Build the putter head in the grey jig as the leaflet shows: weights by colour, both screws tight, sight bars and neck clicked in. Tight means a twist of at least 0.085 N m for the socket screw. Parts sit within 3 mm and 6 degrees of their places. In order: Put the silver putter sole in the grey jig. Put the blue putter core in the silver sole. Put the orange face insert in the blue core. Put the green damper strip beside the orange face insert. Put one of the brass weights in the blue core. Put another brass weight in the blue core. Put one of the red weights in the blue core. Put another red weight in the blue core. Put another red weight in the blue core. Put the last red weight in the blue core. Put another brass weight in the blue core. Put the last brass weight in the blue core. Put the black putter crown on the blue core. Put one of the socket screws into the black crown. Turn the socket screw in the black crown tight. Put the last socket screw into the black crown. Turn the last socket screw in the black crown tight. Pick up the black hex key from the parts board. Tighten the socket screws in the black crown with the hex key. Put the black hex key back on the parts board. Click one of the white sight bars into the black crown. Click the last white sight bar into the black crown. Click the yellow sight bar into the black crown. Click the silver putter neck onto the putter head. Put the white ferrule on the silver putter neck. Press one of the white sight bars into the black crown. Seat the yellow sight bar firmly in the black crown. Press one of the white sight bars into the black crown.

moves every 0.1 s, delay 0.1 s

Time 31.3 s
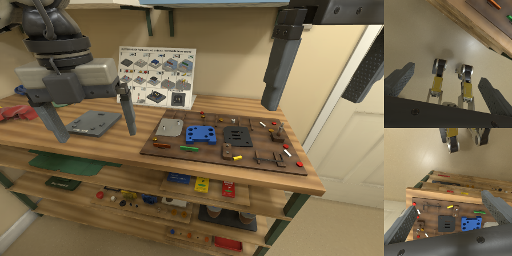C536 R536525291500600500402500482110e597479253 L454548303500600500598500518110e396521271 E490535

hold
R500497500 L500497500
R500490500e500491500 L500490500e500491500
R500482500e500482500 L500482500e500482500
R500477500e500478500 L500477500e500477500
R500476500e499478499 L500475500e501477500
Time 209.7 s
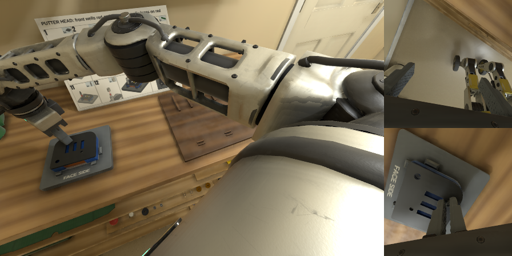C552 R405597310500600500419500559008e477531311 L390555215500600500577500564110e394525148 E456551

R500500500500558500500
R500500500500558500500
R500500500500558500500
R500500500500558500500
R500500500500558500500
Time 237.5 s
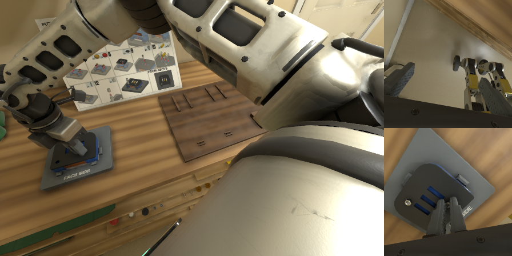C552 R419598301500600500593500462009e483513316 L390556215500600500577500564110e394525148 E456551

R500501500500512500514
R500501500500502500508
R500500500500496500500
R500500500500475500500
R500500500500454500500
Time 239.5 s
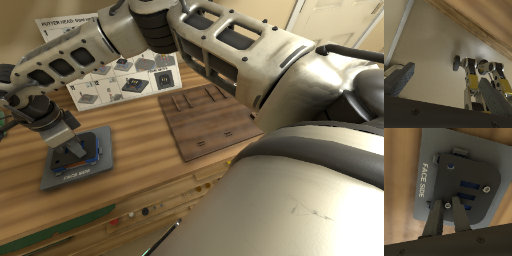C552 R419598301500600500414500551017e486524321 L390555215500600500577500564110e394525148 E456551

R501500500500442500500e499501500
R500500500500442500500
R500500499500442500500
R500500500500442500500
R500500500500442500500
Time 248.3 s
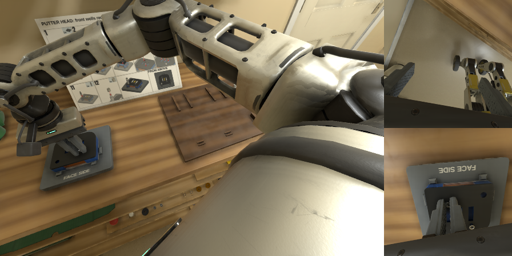C552 R419598301500600500404500471009e486525321 L390555215500600500577500564110e394525148 E456551

R500500500500558500500
R500500500500558500500
R499500500500558500500
R499500499500558500500e498492497
R499500499500558500500
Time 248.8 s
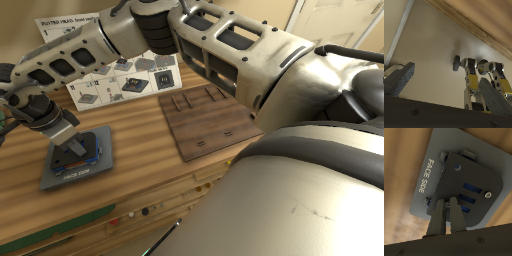C552 R419598301500600500430500572009e486522320 L390555215500600500577500564110e394525148 E456551

R499500500500558500500
R499500500500558500500
R499500500500558500500
R499500500500558500500
R499500500500558500500
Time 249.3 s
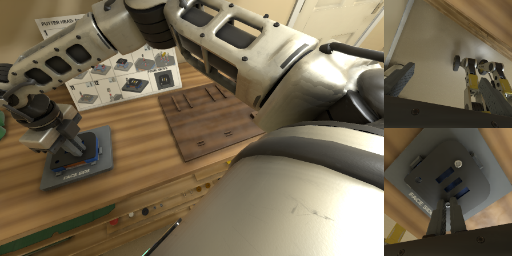C552 R419598301500600500532500595009e485520319 L390555215500600500577500564110e394525148 E456551

R499500500500558500500
R500500500500558500500e498490496
R500500500500558500500
R500500500500558500500
R500500500501558500500
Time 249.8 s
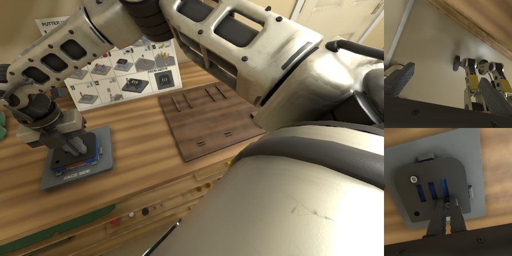C552 R419598301500600500599500516009e484516317 L390556215500600500577500564110e394525148 E456551

R500500500501558500500
R500500500500558500500
R500500501500544500500
R500500501500521500500
R500500501500506500514
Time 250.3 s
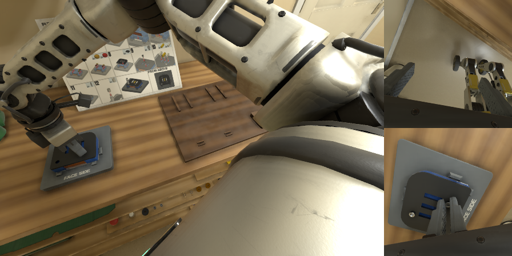C552 R419598301500600500578500437009e483513315 L390556215500600500577500564110e394525148 E456551

R500500501500501500509
hold
hold
R500500499500487500500
R499500499500464500500
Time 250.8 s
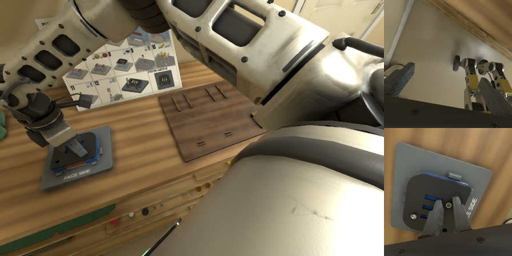C552 R419598301500600500582500442018e483513316 L390556215500600500577500564110e395525148 E456551

R499500500500447500500
R500500500500442500500
R500500500500442500500
R500501500500442500500
R500500500500442500500
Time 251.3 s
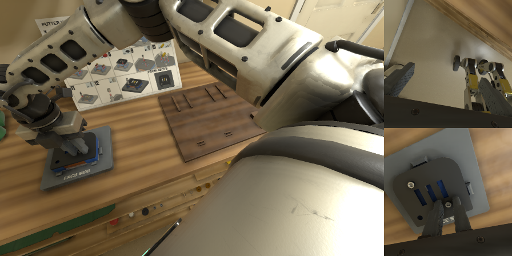C552 R419598301500600500595500532018e484517318 L390556215500600500577500564110e394525148 E456551

R500500499500442500500e501505502
R500500500500442500500
R500500500500443500500
R500500500500443500500
R500500499500442500500
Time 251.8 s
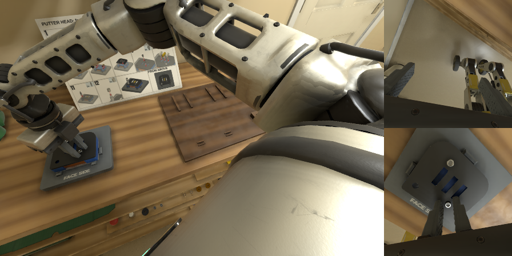C552 R419598301500600500505500600018e485521319 L390555215500600500577500564110e394525148 E456551

R500500500500442500500
R500501500500442500500
R500501500500442500500e501503501
R500500500500442500500
R500499500500442500500
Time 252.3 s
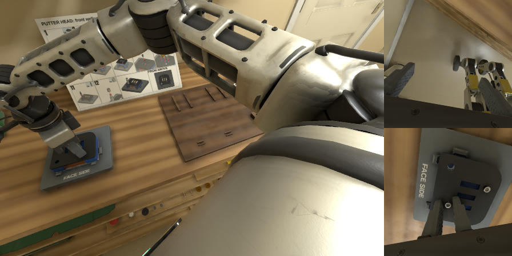C552 R419598301500600500414500551018e486523320 L390555215500600500577500564110e394525148 E456551

R501500500500442500500
R501500500500442500500
R500500500500442499500
R500500500500442499500
R500500500500442500500e499502500
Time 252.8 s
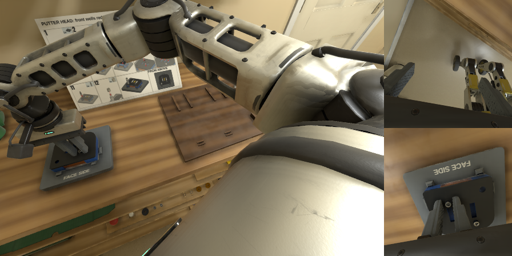C552 R419598301500600500410500456018e486525321 L390555215500600500577500564110e394525148 E456551

R500500501500442500500
R500500500500442500500
R500501500500455500500
R500500500500478500500
hold
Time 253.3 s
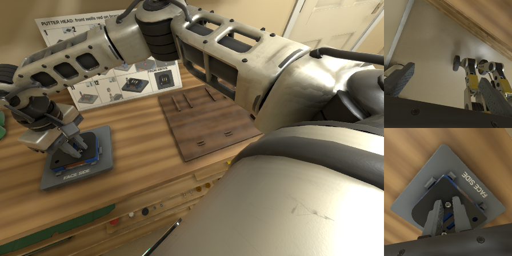C552 R419598301500600500483500402018e487527321 L390555215500600500577500564110e394525148 E456551

hold
R500500500500501500482
hold
hold
hold
R500500500500504500500
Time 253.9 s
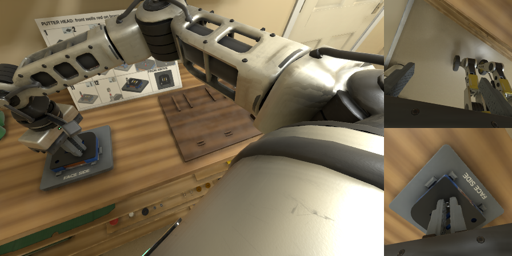C552 R419598301500600500484500401009e487527322 L390555215500600500577500564110e394525148 E456551

R500500500500523500500
R500500500500544500500
R500500500500554500500e497495498
R500500500500555500500
R500500500500556500500
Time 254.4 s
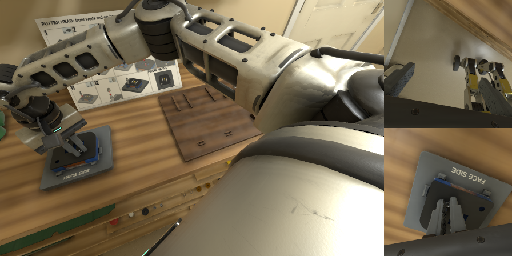C552 R419598301500600500434500425009e486526321 L390556215500600500577500564110e394525148 E456551

R500500500500556500500
R500500500500556500500
R500500500500556500500
R500500500500556500500e498494498
R499500500500556500500
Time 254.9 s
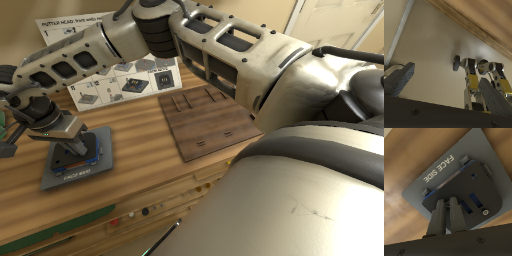C552 R419598301500600500405500530009e486524321 L390556215500600500577500564110e395526148 E456551

R499500500500556500500
R499500500500555500500
R499500500500555500500
R499500500500556500500
R499500500500556500500e499491497
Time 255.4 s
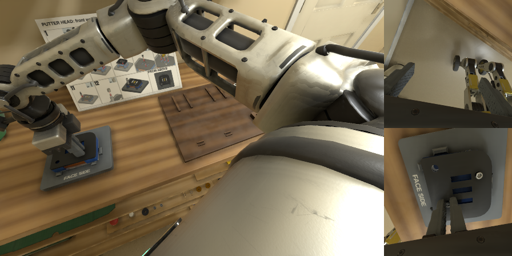C552 R419598301500600500478500598009e485522320 L390556215500600500577500564110e394525148 E456551

R499500500500556500500
R499500500500556500500
R499500500500556500500
R500500500501556500500
R500500500501556500500
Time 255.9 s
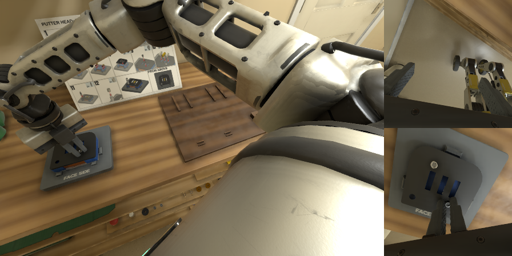C552 R419598301500600500574500567009e484518318 L390556215500600500577500564110e394525148 E456551

R500500500500556500500
R499500500500552500500
R499500500500533500500
R499500499500512501514
R499500500500502501508
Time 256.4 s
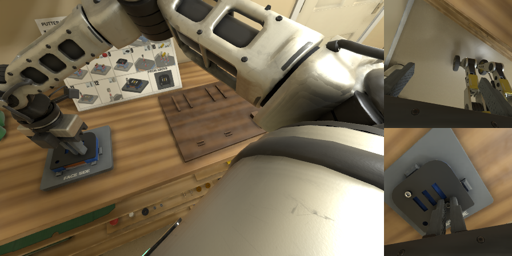C552 R419598301500600500600500493009e484516317 L390556215500600500577500564110e394525148 E456551

R500500500
hold
hold
hold
R500495500
R502489501500501500500
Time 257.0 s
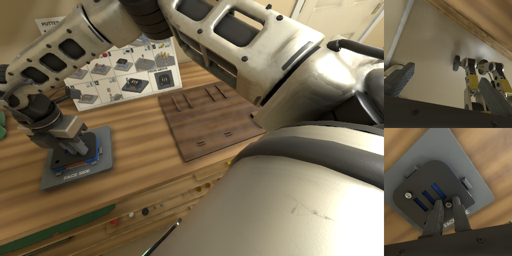C552 R419598301500600500600500493017e484516317 L390556215500600500577500564110e394525148 E456551

R513486505501504500500
R527488511501506500500
R539493518502507501500e532478519
R546498521502508501500e538478519
R550501521502509501500
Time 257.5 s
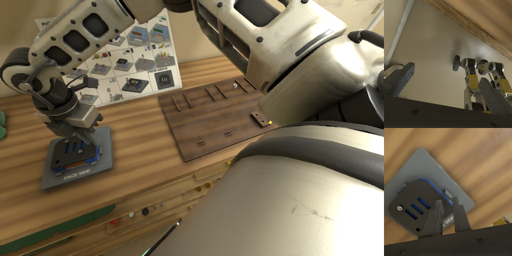C552 R432593307498600503599502483017e493508323 L390556215500600500577500564110e395525148 E456551

R550501520502509501503e544490520
R550500520502509501500e548499521
R550500519502510501496e552506520
R550500519502510501500e556514518
R549499519502509501500e560520515
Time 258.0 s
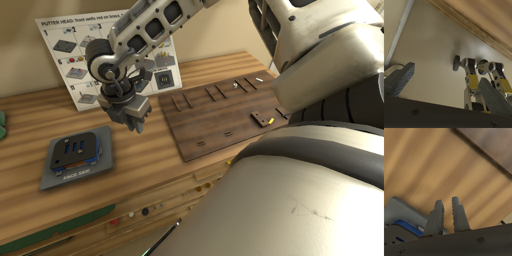C552 R462592319496600508593506464016e526505336 L390555215500600500577500564110e395525148 E456551

R549500519502509501500e562523510
R550500519503510501500e563522503
R551500517503510501500e563522495
R551500515502510502503e564524487
R551500514502509502500e564525480
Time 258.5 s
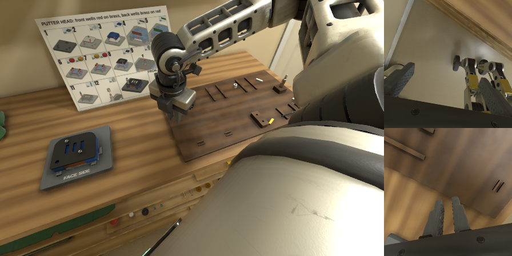C552 R490592329494599513585512448018e561518336 L390555215500600500577500564110e394525148 E456551

R551501513502509502496e562528473
R552501512502510502500
R553500512502510502500
R553499511502509502500
R553500510502509502500
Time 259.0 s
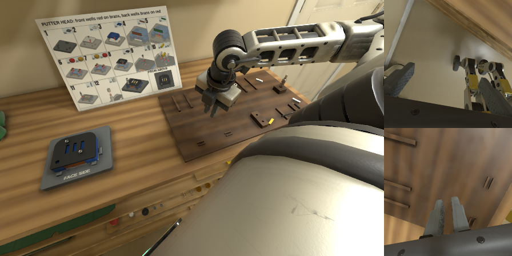C552 R515592335492598517575517436014e588531320 L390556215500600500577500564110e394525148 E456551

R553500510502510502500
R552500508502510502503e527524441
R552500507502509502500e520520442
R552500507502509503497e513516445
R553500506502510503500e508512448
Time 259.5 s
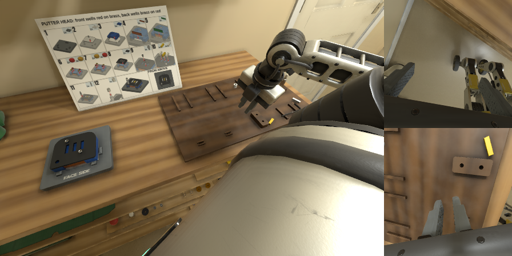C552 R547592340490597523560524424015e608546282 L390555215500600500577500564110e394525148 E456551

R553500506502510503497e503510455
R553500505501509503500e501507461
R553500504501509503500e499505467
R552500504502508502500e498504473
R550502503502508502500e497504479
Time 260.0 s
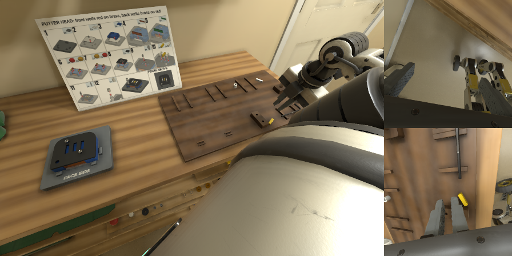C552 R573592342489596527546529416012e608550264 L390555215500600500577500564110e394525148 E456551

R543507503501508503500e499498484
R533512503501506502500e503484490
R518513503501504501500e504482496
R505511503e503488500
R500507502e501496502
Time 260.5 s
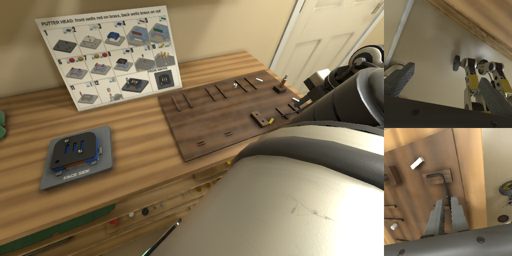C552 R590597344488595530536532412012e609545257 L390555215500600500577500564110e394525148 E456551

hold
hold
hold
R498504502
R497509504e502494505
R497512504e502492507
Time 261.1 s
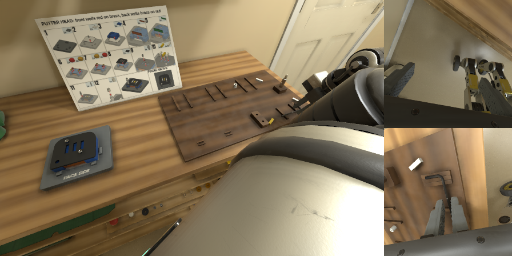C552 R590599344488595530536532412012e609545257 L390555215500600500577500564110e394525148 E456551

R497512503e502492506
R498511503500499500500e501495507
R499509503e501496507
R500505502e501497503
hold
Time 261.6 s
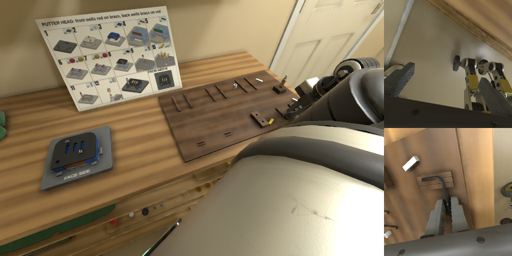C552 R589605347488595529537532413012e610541261 L390556215500600500577500564110e394526148 E456551

R500502500500500500488
hold
hold
hold
R499500500
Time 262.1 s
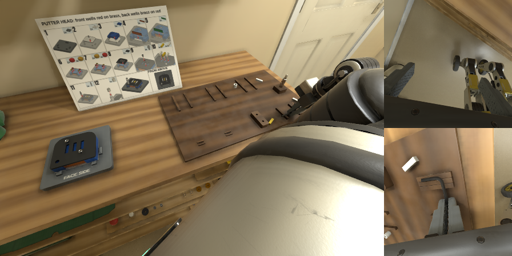C552 R589605347488595530536532413004e610541261 L390555215500600500577500564110e395525148 E456551

R499497500e501493501
R500494500e502487501
R500492500e501489502
R500494501e501492501
R500497501
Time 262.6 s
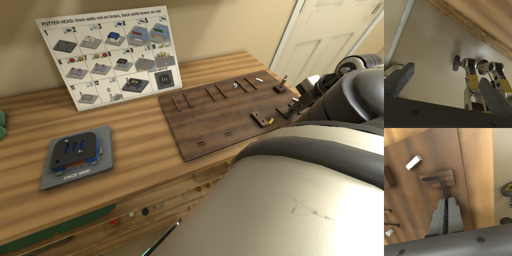C552 R589602347488595530537532413004e611536261 L390556215500600500577500564110e394525148 E456551

hold
hold
hold
R500495500
R500488500501498499500
R499476500502493499500
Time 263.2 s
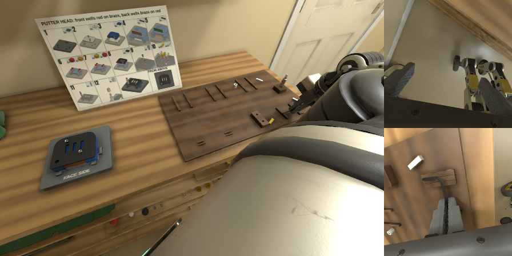C552 R588601347488595530536532413004e611535261 L390555215500600500577500564110e394525148 E456551

R495468501503489498500
R481469505505485497500e500497502
R465475509506482497500
R454486512506481497500
R450496512506482497500
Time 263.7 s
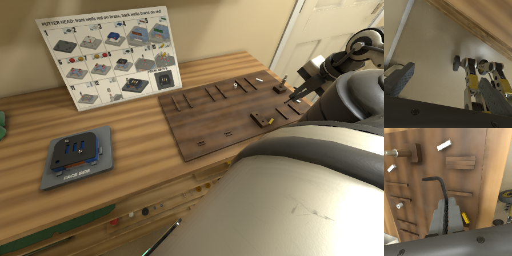C552 R578586349484593534559536428004e611532264 L390556215500600500577500564110e394525148 E456551

R448499512508480497500e499503527
R448499511509477496500e498505528
R448499510510475494500
R448499509511474494500
R447499507512473493500
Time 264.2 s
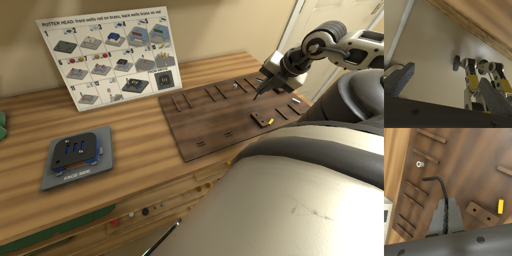C552 R550586355477589540586538466004e609533281 L390556215500600500577500564110e395526148 E456551

R447499506513473492500e491501536
R447499504514473492500
R447498502514474492500
R447499498515474491500
R447499496516474490500
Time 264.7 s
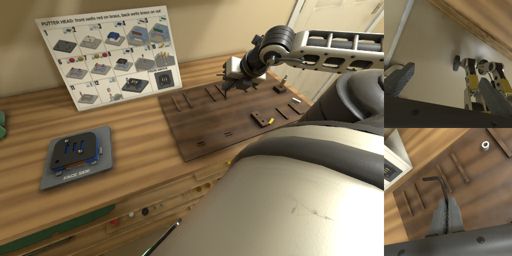C552 R520585358468582548594525521004e602531303 L390555215500600500577500564110e394525148 E456551

R448498493516475490500
R449498490516475490500
R450499487517475489500
R450499484518476488500
R451499482518477488500
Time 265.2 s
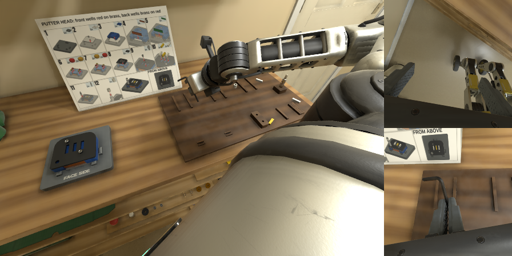C552 R495584353460574554578497563004e588531320 L390555215500600500577500564110e394525148 E456551

R451499480519478488500e448502534
R453499478519479487500e442500530
R454498476519480487500e439500525
R455499473519480487500e437500519
R456498471519481487500
